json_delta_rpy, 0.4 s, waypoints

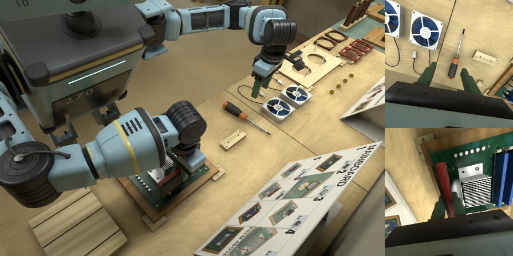R 493 36 75, 0 0 -100, -100 -2 0, 18. L 435 428 132, 0 0 -100, 14 -99 0, 59. Base. Camera 779 -249 721, -45 49 -75, 66 74 8

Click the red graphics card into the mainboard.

{"right": {"position": {"x": -0.1, "y": -1.2, "z": -3.5}, "grip": 0.00}, "left": {"position": {"x": -0.4, "y": 0.0, "z": 0.1}}}
